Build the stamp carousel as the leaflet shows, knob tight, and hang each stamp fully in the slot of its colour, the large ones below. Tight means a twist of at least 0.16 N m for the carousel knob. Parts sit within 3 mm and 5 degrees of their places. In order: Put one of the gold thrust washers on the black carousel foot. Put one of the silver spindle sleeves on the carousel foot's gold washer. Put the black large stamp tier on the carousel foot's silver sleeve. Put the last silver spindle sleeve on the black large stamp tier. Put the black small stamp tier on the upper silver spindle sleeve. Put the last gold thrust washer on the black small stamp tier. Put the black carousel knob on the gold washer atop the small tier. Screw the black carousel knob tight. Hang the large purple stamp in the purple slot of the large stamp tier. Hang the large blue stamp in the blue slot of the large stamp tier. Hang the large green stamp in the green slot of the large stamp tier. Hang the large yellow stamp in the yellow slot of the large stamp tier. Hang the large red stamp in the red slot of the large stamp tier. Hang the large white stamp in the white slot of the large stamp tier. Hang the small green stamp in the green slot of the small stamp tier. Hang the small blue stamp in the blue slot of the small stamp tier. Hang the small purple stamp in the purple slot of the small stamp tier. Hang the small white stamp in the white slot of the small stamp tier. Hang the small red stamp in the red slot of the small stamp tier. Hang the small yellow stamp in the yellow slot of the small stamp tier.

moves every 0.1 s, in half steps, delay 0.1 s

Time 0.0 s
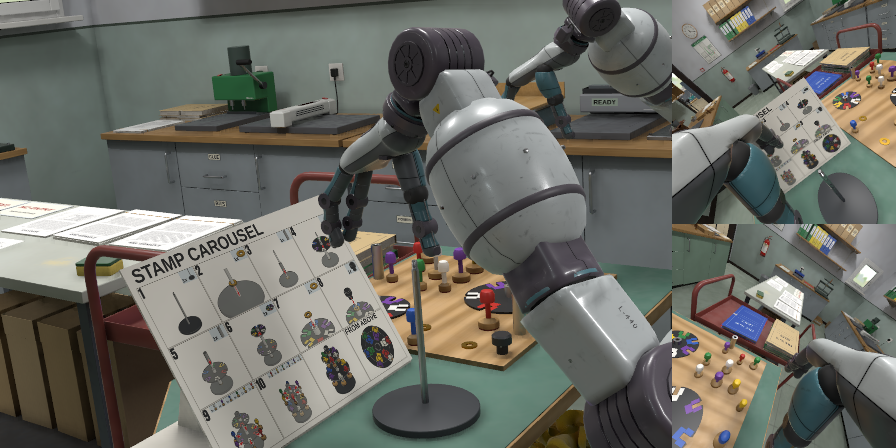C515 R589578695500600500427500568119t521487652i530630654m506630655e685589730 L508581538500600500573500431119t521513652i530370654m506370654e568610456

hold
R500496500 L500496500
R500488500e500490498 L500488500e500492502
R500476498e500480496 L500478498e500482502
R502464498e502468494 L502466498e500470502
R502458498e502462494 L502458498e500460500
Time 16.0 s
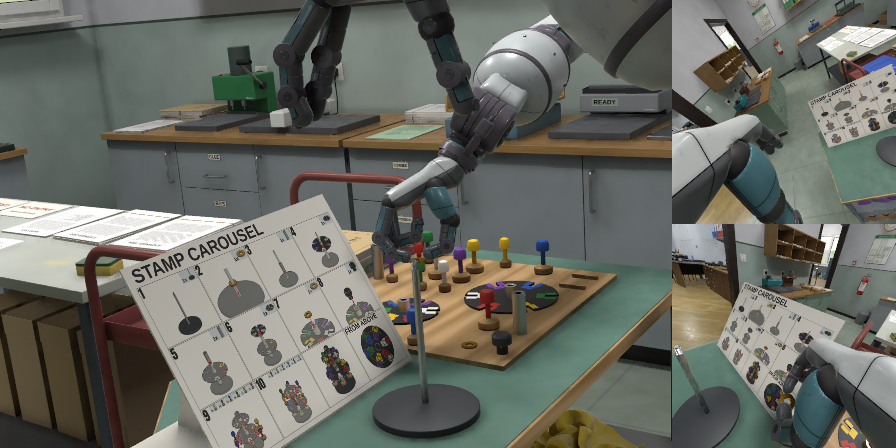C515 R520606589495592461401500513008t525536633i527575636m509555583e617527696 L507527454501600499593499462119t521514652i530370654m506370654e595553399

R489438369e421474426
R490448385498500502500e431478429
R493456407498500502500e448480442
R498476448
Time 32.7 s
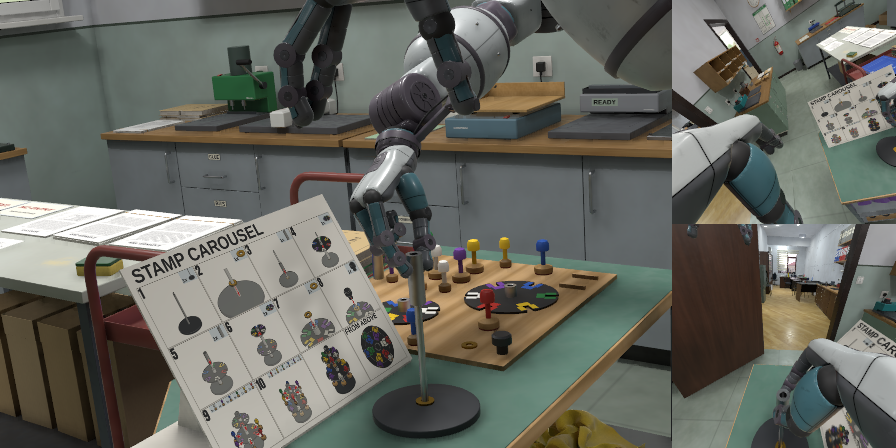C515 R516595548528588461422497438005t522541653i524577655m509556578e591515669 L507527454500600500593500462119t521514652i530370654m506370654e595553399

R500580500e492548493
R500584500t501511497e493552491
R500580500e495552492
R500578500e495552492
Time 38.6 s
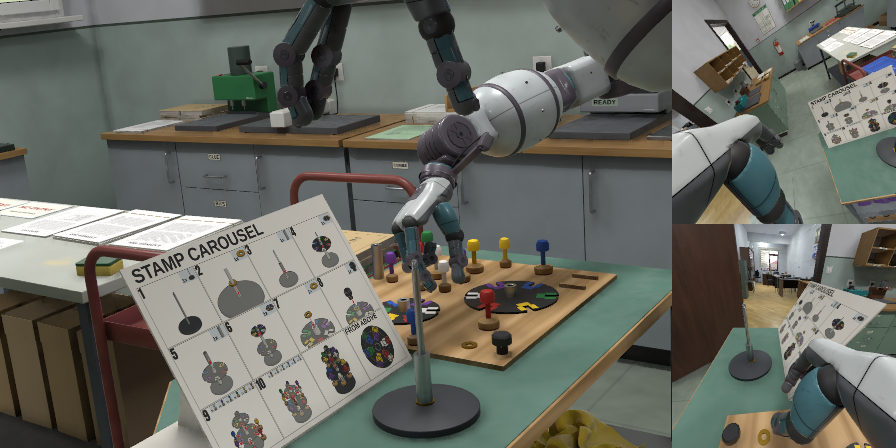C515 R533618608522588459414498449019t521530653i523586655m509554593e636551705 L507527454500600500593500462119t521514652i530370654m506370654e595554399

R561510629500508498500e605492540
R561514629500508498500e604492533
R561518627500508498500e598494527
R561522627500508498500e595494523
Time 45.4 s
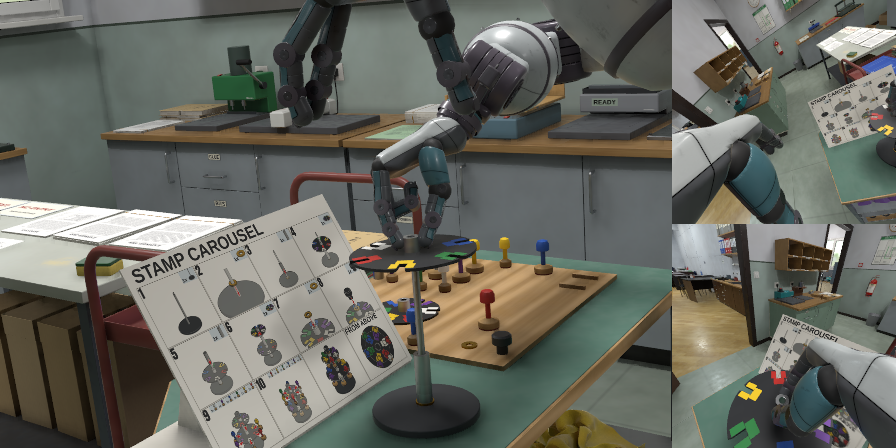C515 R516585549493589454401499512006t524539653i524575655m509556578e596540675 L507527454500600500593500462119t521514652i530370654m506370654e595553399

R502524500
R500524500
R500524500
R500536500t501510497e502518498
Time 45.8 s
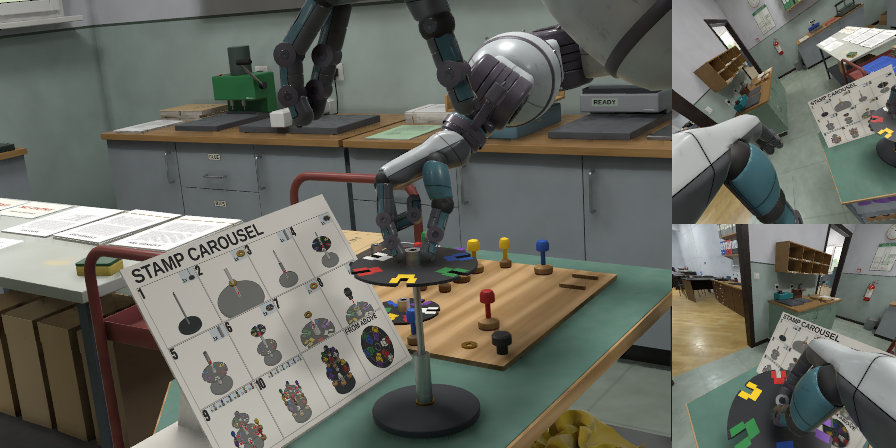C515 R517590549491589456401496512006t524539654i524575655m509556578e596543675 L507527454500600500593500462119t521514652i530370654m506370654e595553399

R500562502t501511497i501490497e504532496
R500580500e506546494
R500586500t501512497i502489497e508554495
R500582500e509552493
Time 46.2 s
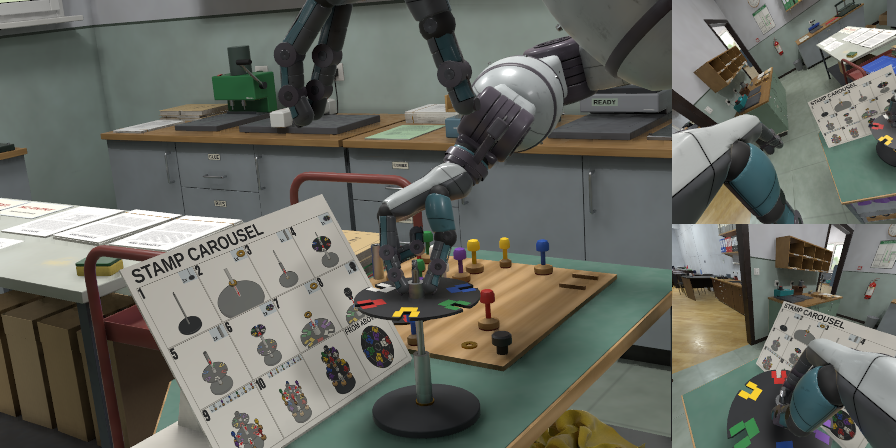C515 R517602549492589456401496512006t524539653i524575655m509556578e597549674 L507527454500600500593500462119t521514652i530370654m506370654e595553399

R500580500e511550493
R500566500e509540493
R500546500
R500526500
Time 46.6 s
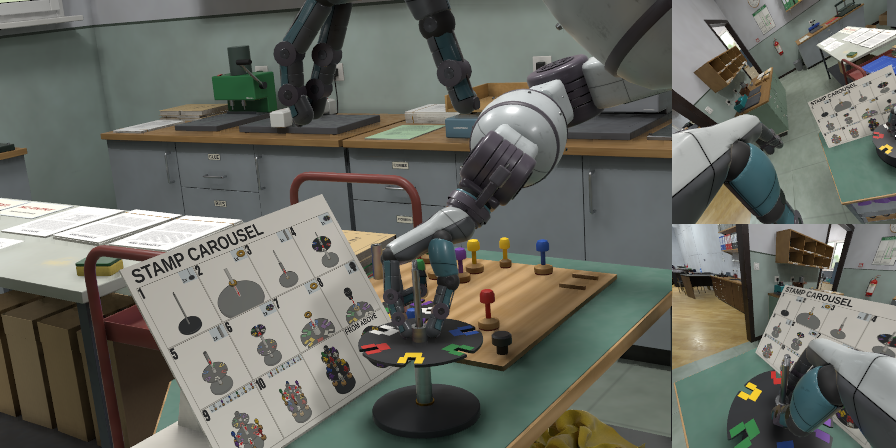C515 R517617549492589456401496512006t524539654i524575655m509556578e599559673 L507527454500600500593500462119t521514652i530370654m506370654e595553399

R498510500t501510497i501490497
hold
R500500500
hold
Rt501511497
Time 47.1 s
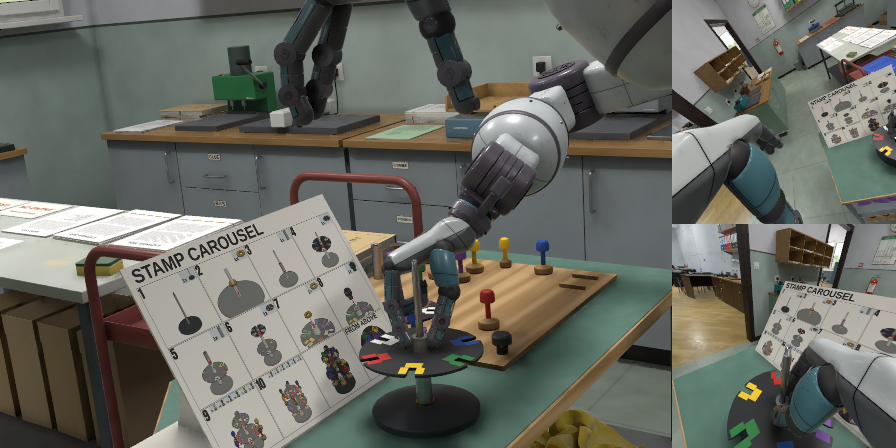C515 R517620549491589456401496512006t524539653i524575655m509556578e600561673 L507527454500600500593500462119t521514652i530370654m506370654e595553399

Rt501509498i501492498
R500502500t500503499i500497499
R500506500t500499500i500501500
hold
Rt500499500i500501500
Rt500499500i500501500
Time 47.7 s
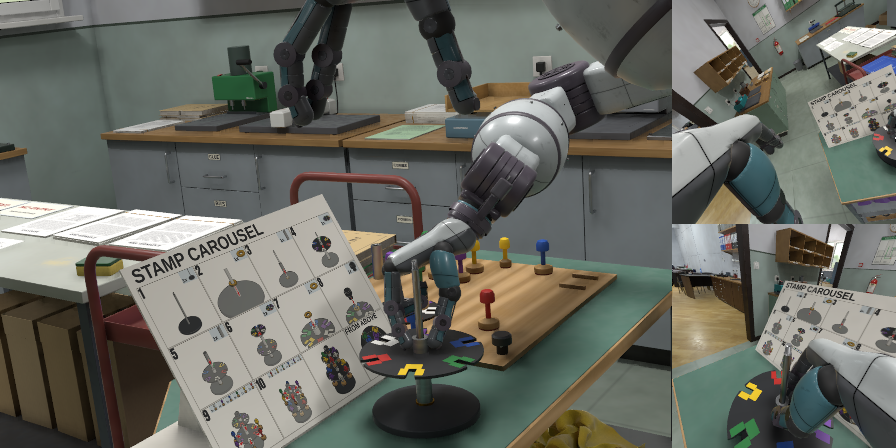C515 R517620549491589456401496512008t524538653i524576655m509556578e600562673 L507527454500600500593500462119t521514652i530370654m506370654e595553399

Rt500497500i500503500
Rt499492500i499508500m500498503
R500498504t498489500i499509500m500500505
R502486526t497489500m500499505
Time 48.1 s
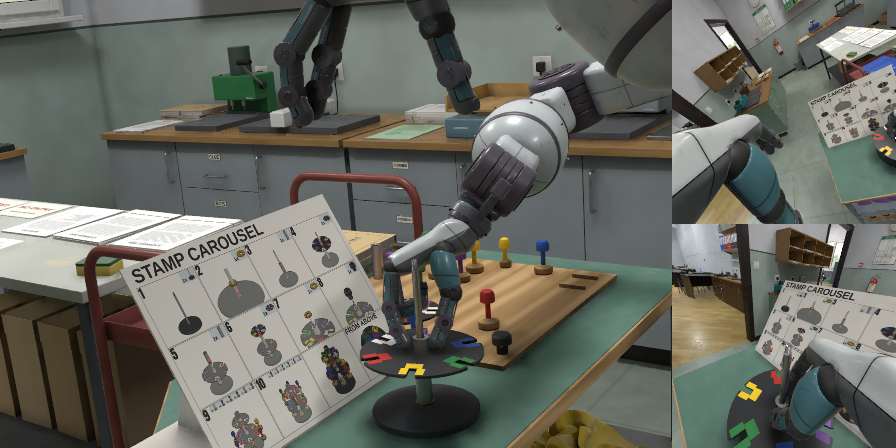C515 R517620549491589456401496512014t524534653i523581655m509555580e600562673 L507527454500600500593500462119t521514652i530370654m506370654e595553399

R504474552t496492500m500498509e525472542
R506468585t498499500m500499509e544460563
R510472607500498500500t500504500m500498505e559456576
R511482629500494498500m500500503e578456588
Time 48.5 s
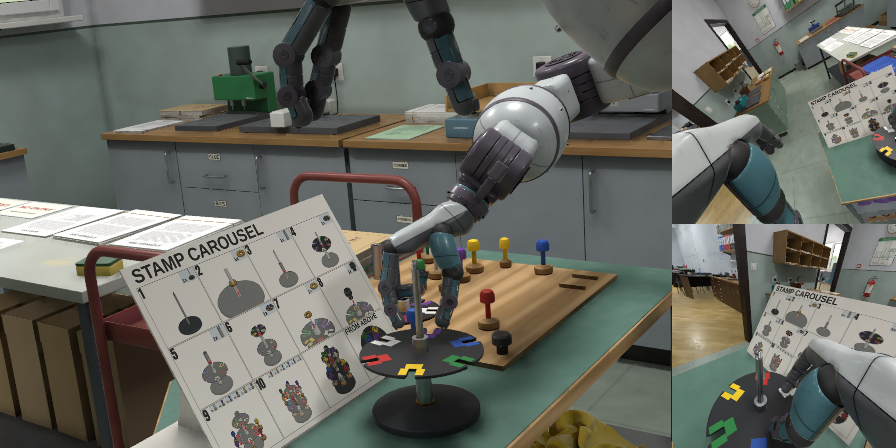C515 R518615561491589456401496512024t521525653i523586655m509554590e604557680 L507527454500600500593500462119t521514652i530370654m506370654e595553399

R512492641498492498500m500501502e588454588
R510494649498492498500t500502500m500501502e592450583
R511496651498492498500m500501502e591448573
R509494651498492498500e590446564
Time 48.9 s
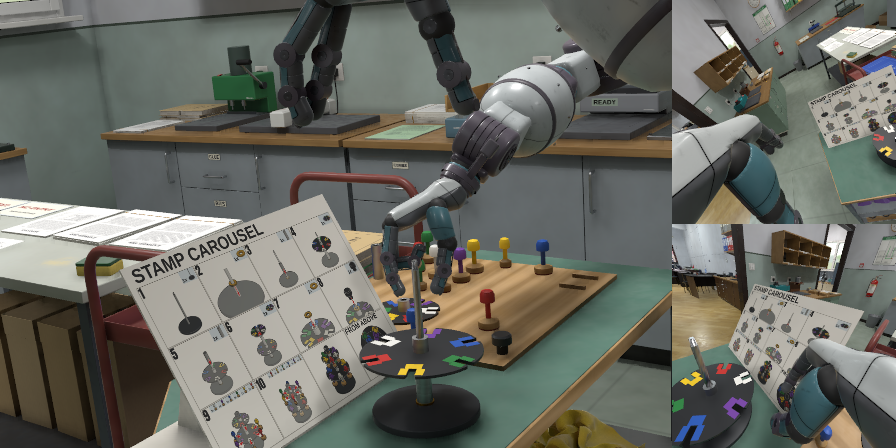C515 R520614590494589455400497507020t522530653i523586655m509554592e621548697 L507527454500600500593500462119t521514652i530370654m506370654e595554399

R510496649500492498500e582446554
R508498649500492498500e575448543
R502498648500492498500e566454535
R493500650498494498500e556468526
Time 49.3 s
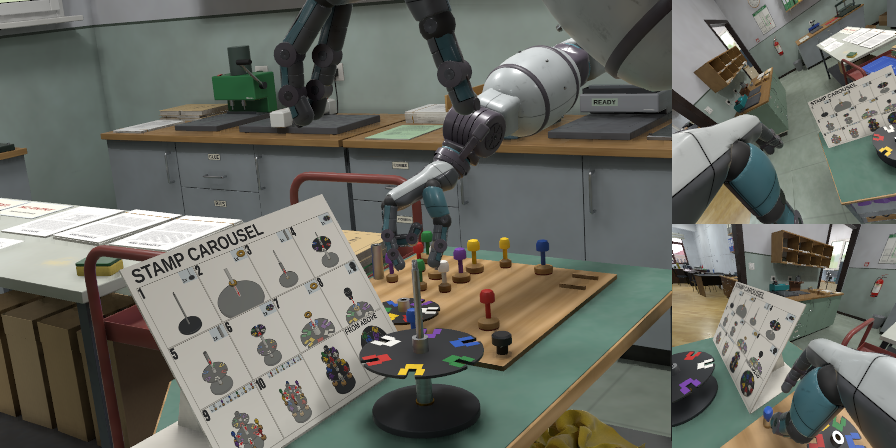C515 R522613620497589455400497502020t522530653i523586655m509554593e639538709 L507527454500600500593500462119t521514652i530370654m506370654e595554399

R489502650498494498500
R481502649500492498500
R478504647500492498500
R472506644498492498500e510536501
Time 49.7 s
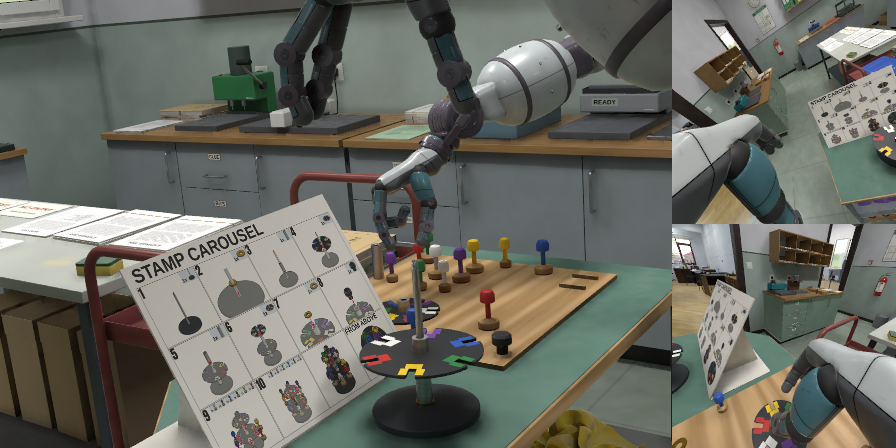C515 R520613651500589454400498497020t522530653i523586655m509554593e649535713 L507527454500600500593500462119t521514652i530370654m506370654e595553399

R468506644500492500500e494534494
R464506644500492500500e477532488
R464506642500492500500e461530481
R464510640500494498500e448530474
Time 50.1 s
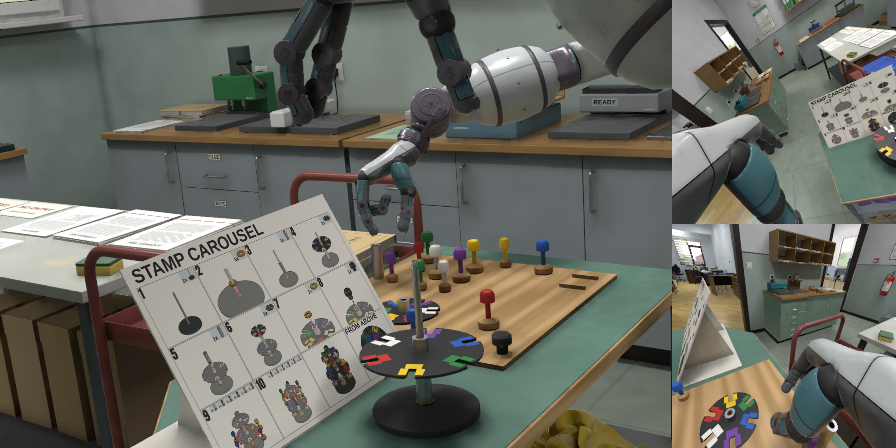C515 R513614681503588453400499491020t522530653i523586655m509554593e649543712 L507527454500600500593500462119t521514652i530370654m506370654e595553399

R462504636500494498500e432524465
R467506620502494498500e425518461
R475508596e427512461
R484502559502498500500e450504472
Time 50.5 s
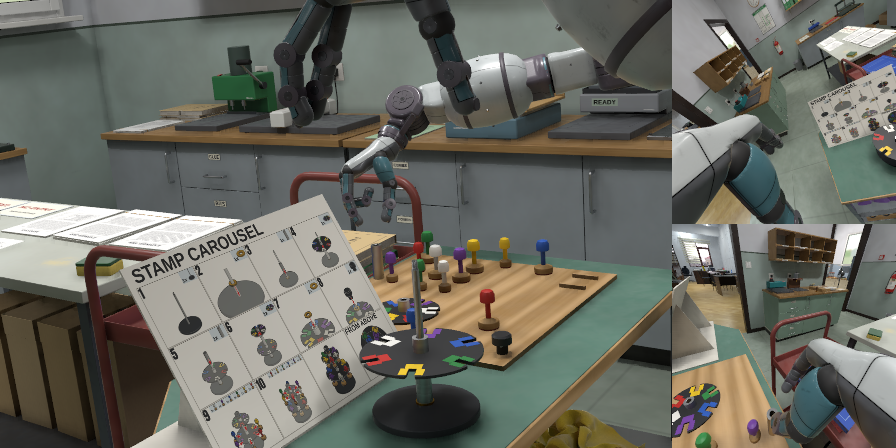C515 R507616707506588453401500487020t522530653i523586655m509554593e636548706 L507527454500600499593500462119t521514652i530370654m506370654e595553399

hold
hold
hold
hold
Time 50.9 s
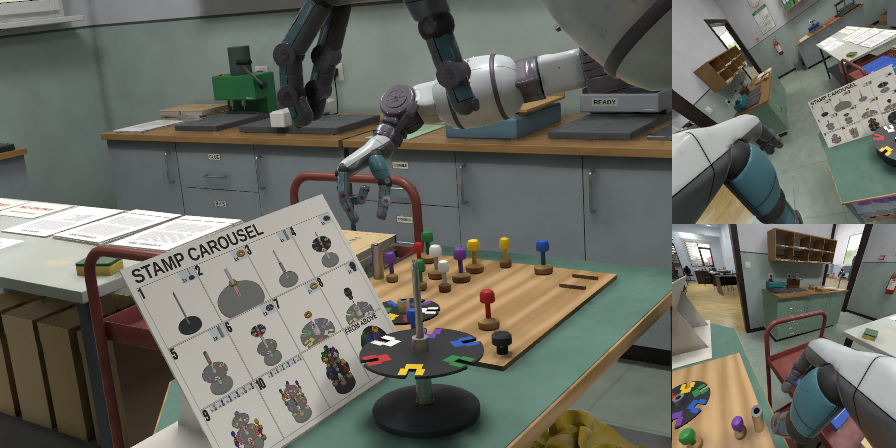C515 R506615712506588453401499486020t522530653i523586655m509554593e629549702 L507527454500600500593500462119t521514652i530370654m506370654e595553399

hold
hold
R500502500
hold
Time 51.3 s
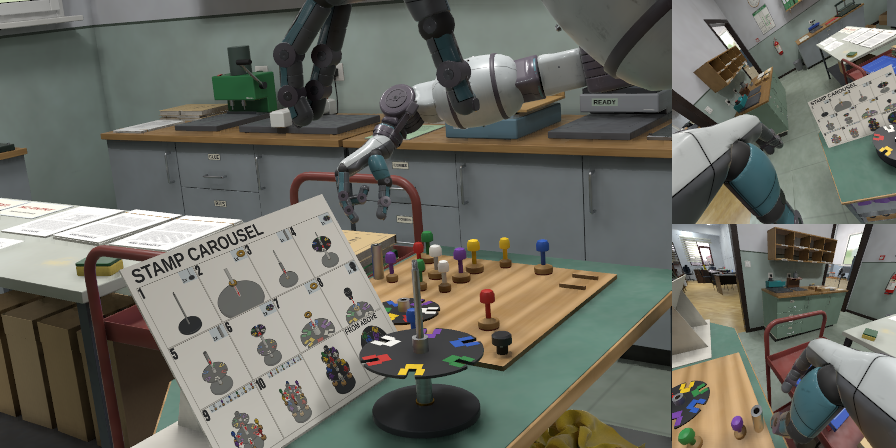C515 R506616712506588453401500486020t522530653i523586655m509554593e629549702 L507527454500600500593500462119t521514652i530370654m506370654e595553399

hold
hold
R503522482
R507544464
R510562451
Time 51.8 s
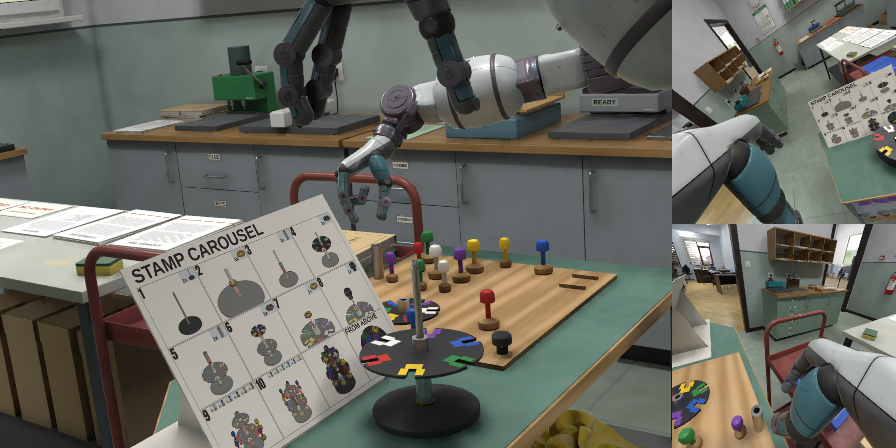C515 R506617711506588453401500486020t522530653i523586655m509554593e630550702 L507527454500600500593500462119t521514652i530370654m506370654e595553399

R509558453
R509552463
R506540474
R501522486e502504500
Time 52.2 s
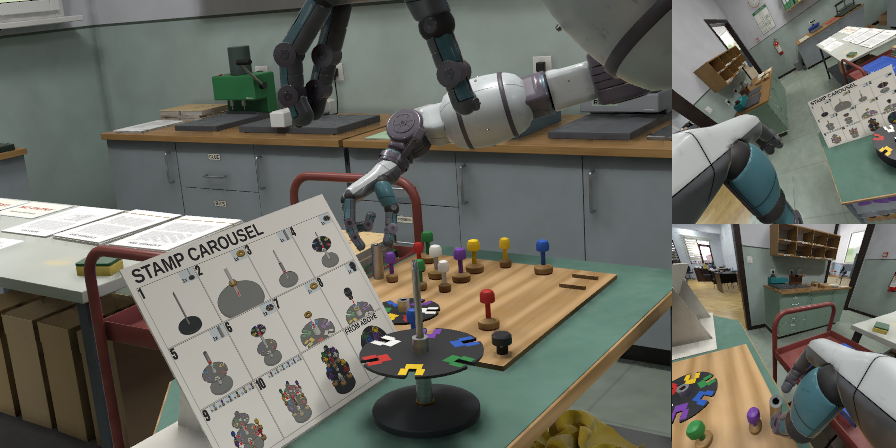C515 R508629702507588453401500486020t522530653i523586655m509554593e634555703 L507527454500600500593500462119t521514652i530370654m506370654e595553399

hold
hold
hold
hold
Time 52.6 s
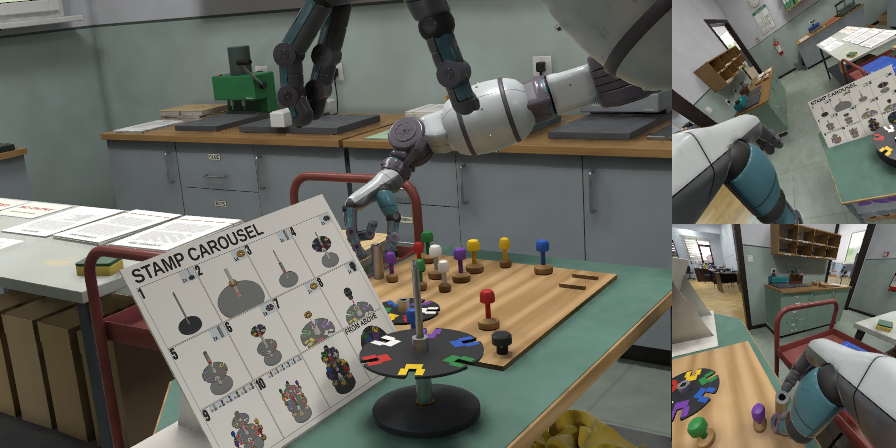C515 R508632700506588453401500486020t522530653i523586655m509554593e634556703 L507527454500600500593500462119t521514652i530370654m506370654e595553399

hold
R500498500
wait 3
R502502500t500502500i500496500
R502504500t500505500i501493500
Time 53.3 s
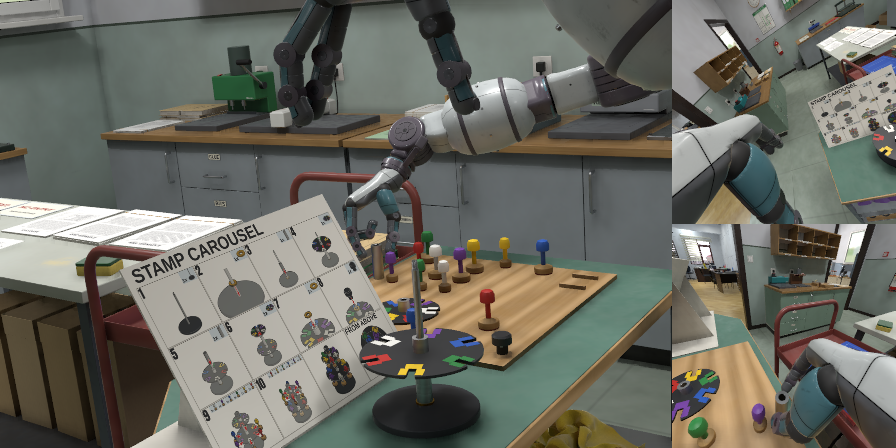C515 R508631700506588453401500486020t522530653i523586655m509554593e634556703 L507527454500600500593500462119t521514652i530370654m506370654e595553399

Rt500508500i501490500
Rt500510500
Rt500504500i501494500
Rt500499500i500497500
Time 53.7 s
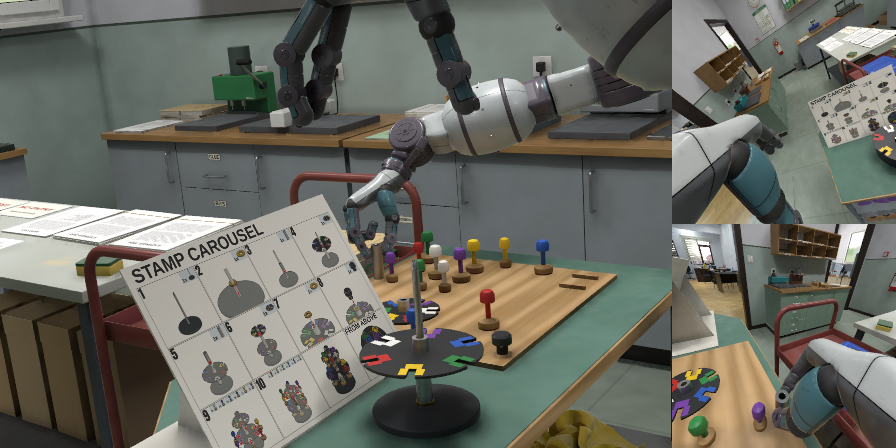C515 R508632700506588453401500486007t522538654i524578656m509554593e635556703 L507527454500600500593500462119t521514652i530370654m506370654e595553399

Rt500503499i501493498m500500499
R500496498t500508497i501489496m500500496
R500468500t501513497i502488496
R500434498m500500496
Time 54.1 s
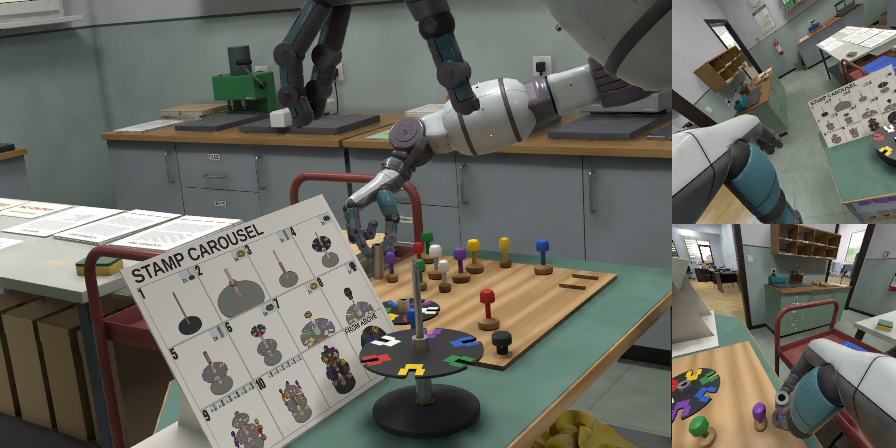C515 R508632700506588453401500486007t521537653i524574655m509554591e635556704 L507527454500600500593500462119t521514652i530370654m506370654e595553399

R501400492t503513497i502489497m500500496
R504388474m500500496e522440524
R504396438500502500500m500500496e530436524
R507414402500506500500e536442525
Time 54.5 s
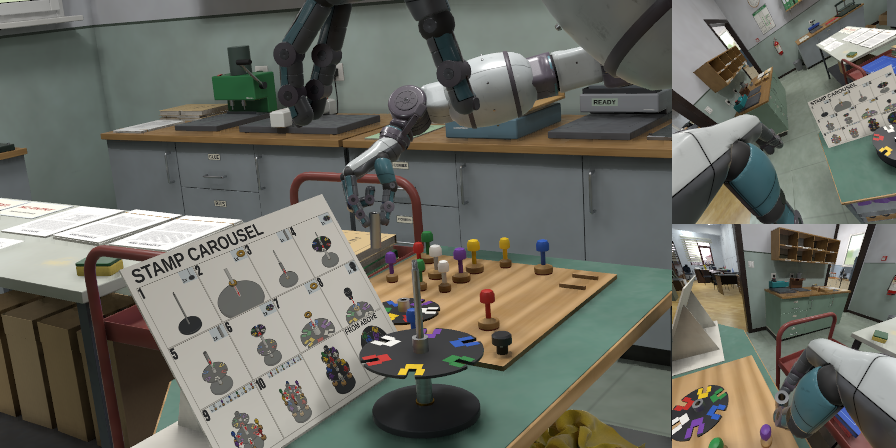C515 R508612696506588454401499487006t521538653i524575655m509554586e639548707 L507527454500600500593500462119t521514652i530370654m506370654e595553399

R511442374500506498500m500500496e531456518
R512456362500506500500e521460514
R510464356498506500500m500500496e510460507
R510468356498508500500e496458502
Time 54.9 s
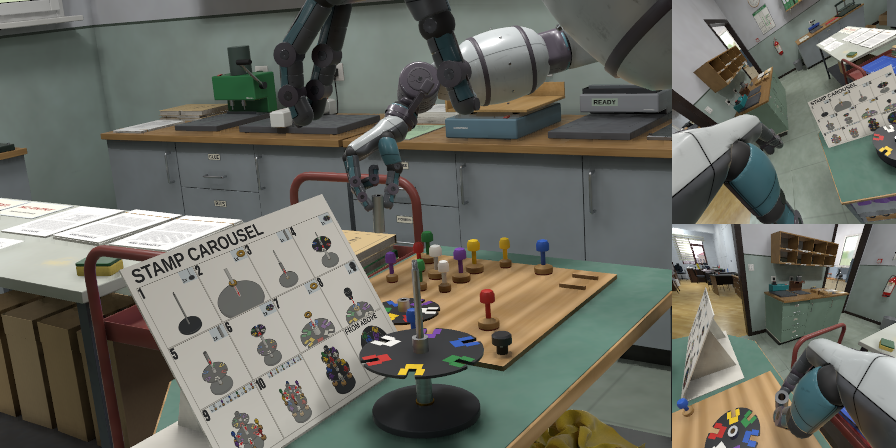C515 R510600671504589454400500491006t521539653i524575655m509555582e645537711 L507527454500600500593500462119t521514652i530370654m506370654e595553399

R510466356498508500500m500501498e486454497
R510466356500508500500e476452492
R510466354500506500500e467452486
R510466356500506500500e457452479
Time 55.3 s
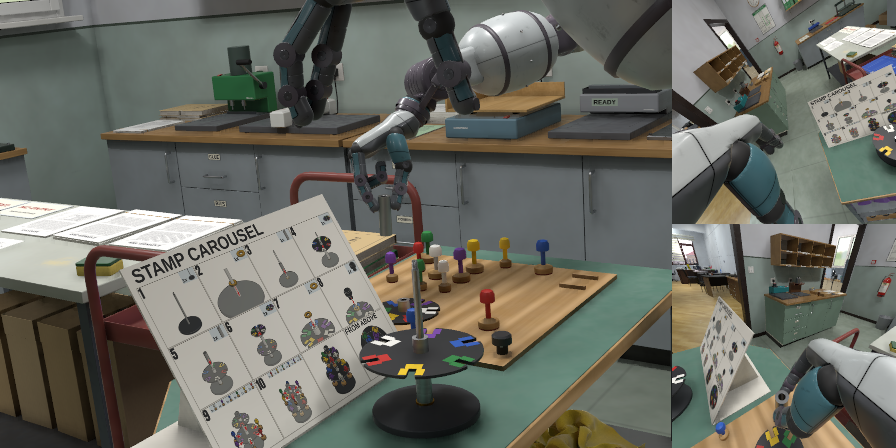C515 R512594641501589454400500497006t521539653i524575655m509555579e642528711 L507527454500600500593499462119t521514652i530370654m506370654e595553399

R510464356498508500500e452454475
R510470356498508500500e444464470
R510468356498508500500e440470466
R510466356500508500500
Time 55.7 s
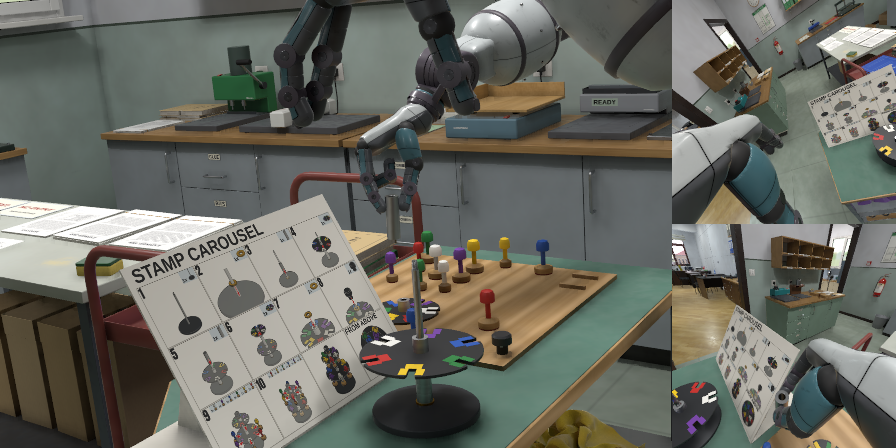C515 R514587612499588453400500502006t521539653i524575655m509555579e633519706 L507527454500600500593499462119t521514652i530370654m506370654e595553399

R510464354500508500500
R510468354500508500500t504511497m500500499e422488444
R510466356500508500500e418486436
R510466358500506500500e417482428
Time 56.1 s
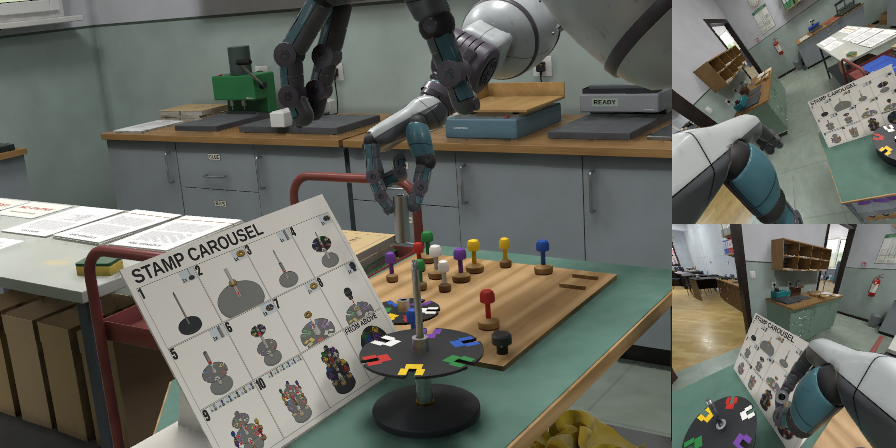C515 R516580582496588453400500508006t521539653i524575655m509556579e618516696 L507527454500600499593499462119t521514652i530370654m506370654e595553399

R511474374500506500500e425490431
R507476398e438490437
R506486442500504500500e464496463
R502492478e487500487
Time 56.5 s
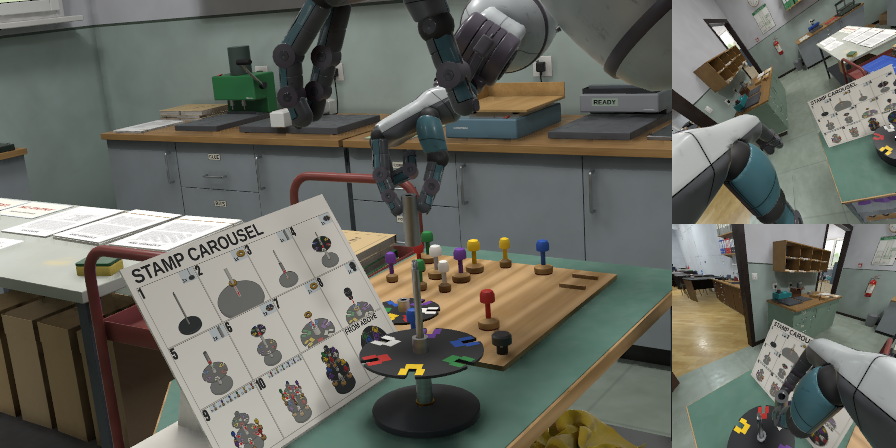C515 R517575558495589454401500511006t522539653i524575655m509555578e603513683 L507527454500600500593499462119t521514652i530370654m506370654e595553399

R502500500e500502500
Re502500502
hold
hold
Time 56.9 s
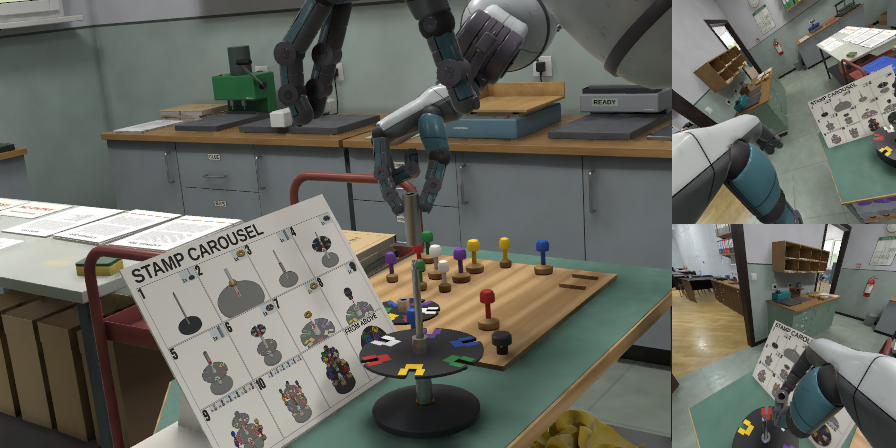C515 R518575558494588454401500512006t522539653i524575655m509555578e601512681 L507527454500600500593500462119t521514652i530370654m506370654e595553399

R495498480
R495500464
R495506456e472502468
R495510462e476506472
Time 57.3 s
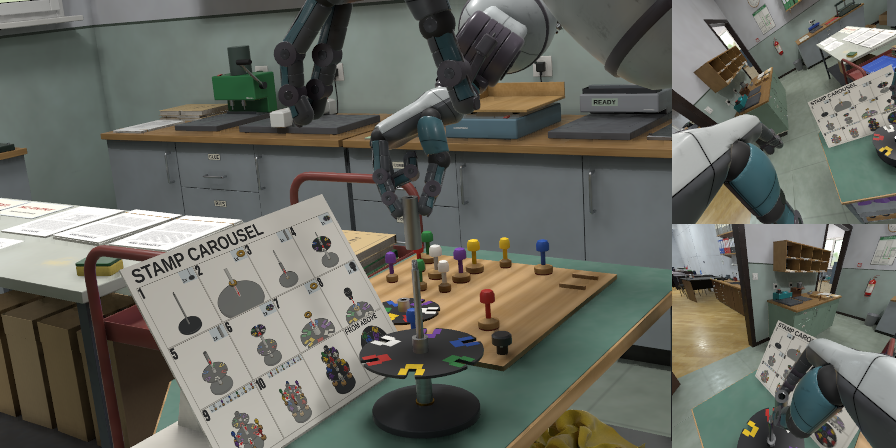C515 R517575553495588454401500512006t522539653i524575655m509555578e599513678 L507527454500600500593500462119t521514652i530370654m506370654e595553399

R498516478e485508483
R501520492e492514493
R500520502e498514500
R500524502e498518500
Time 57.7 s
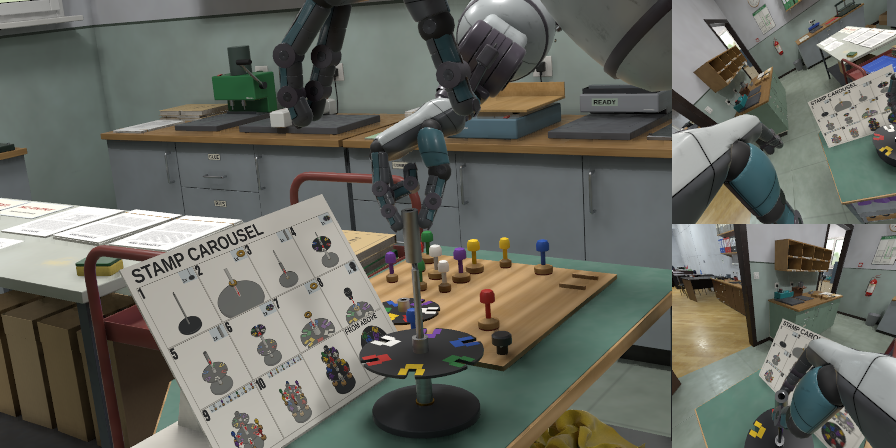C515 R517578549494589454401500512006t522539653i524575655m509555578e595515674 L507527454500600500593500462119t521514652i530370654m506370654e595553399

R500534500e498522500
R500544500e498530500
R500562500e496542500
R500574500e496552500
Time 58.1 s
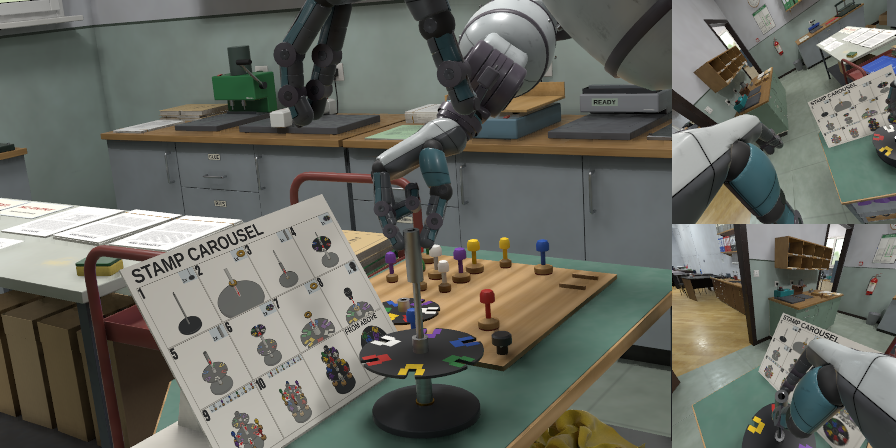C515 R517586549495588454401500512006t522539653i524575655m509555578e595519674 L507527454500600500593500462119t521514652i530370654m506370654e595553399

R500580500e496554498
R500572500e498550498
R500554500e498538498
R500536500e500526498
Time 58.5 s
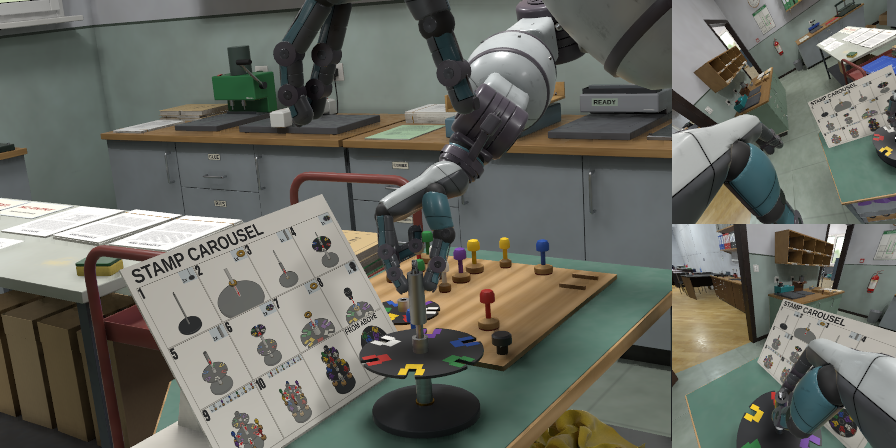C515 R517601549495588454401500512006t522538653i524574655m509555578e594529674 L507527454500600500593500462119t521514652i530370654m506370654e595553399

R500516500e500512498
Re500504500
hold
hold
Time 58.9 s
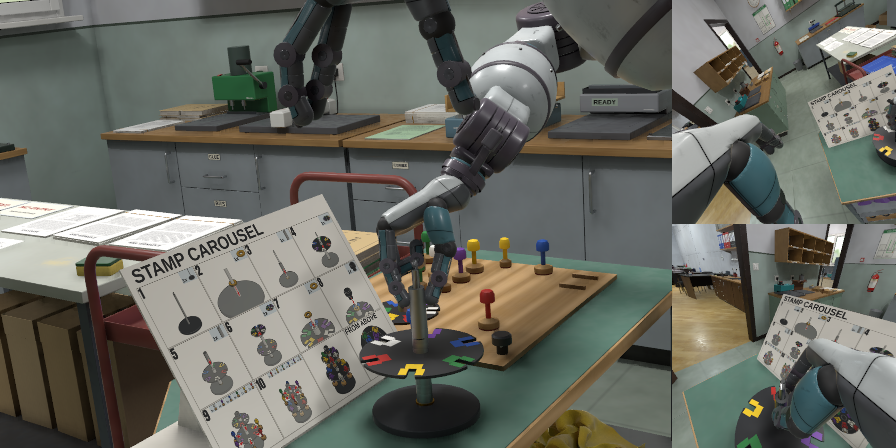C515 R517605549495588454401500512006t522538653i524574655m509555578e594533673 L507527454500600500593500462119t521514652i530370654m506370654e595553399

hold
hold
R500504500t501506499i500495499
R500506500t500499500i500499500
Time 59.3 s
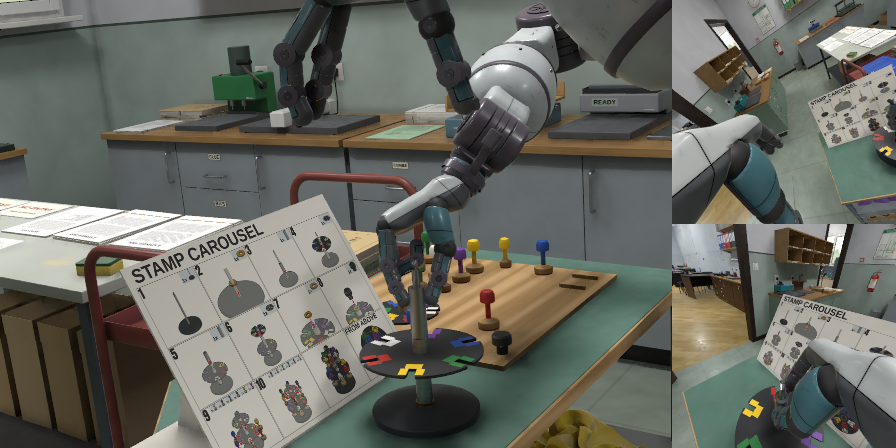C515 R517605549494588454401500512006t522538653i524574655m509555578e594533673 L507527454500600500593500462119t521514652i530370654m506370654e595553399

Ri500501500
Rt500499500
Ri500501500
Rt500499500i500501500
Rt500495500i499505500m500500501
R500498502t500490500i499511499m500500502
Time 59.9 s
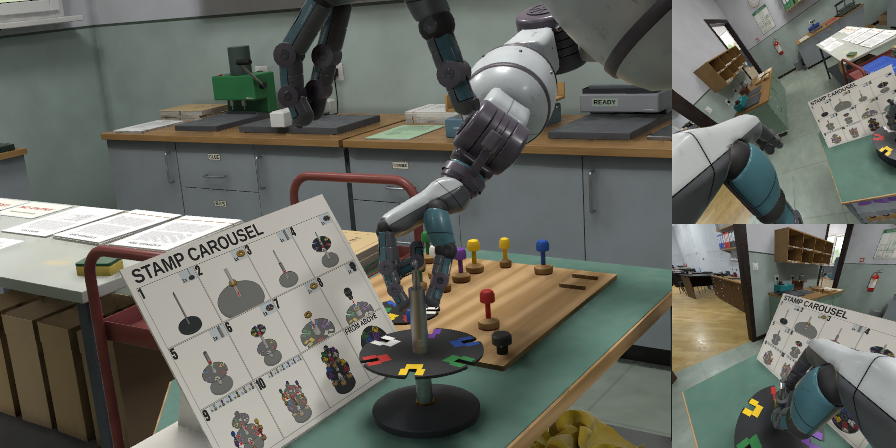C515 R517606549494588454401500512009t522536653i524576655m509555578e594534673 L507527454500600500593500462119t521514652i530370654m506370654e595553399

R502488522t500493500i499509499m500498509
R505476548t500497500m500498510e530476536
R506474579500502500500t499502500m499499511e548470558
R509484599500504500500e559474566
